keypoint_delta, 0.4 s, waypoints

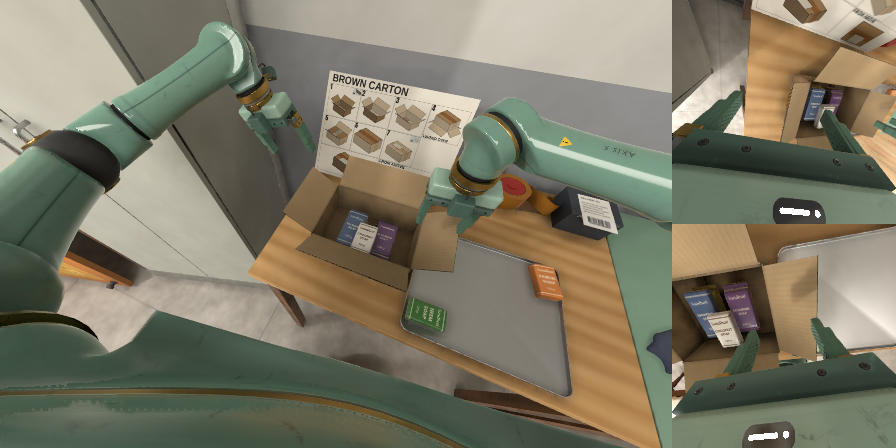R 219 403 273, 0 100 1, 95 1 -30, 72. L -110 366 469, 37 93 -1, 85 -34 -40, 110. Base. Camera 582, 0 83 55, 100 0 0

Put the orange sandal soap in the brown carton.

R645516475499501494503500505 L500500500500500500500499500 B500500500
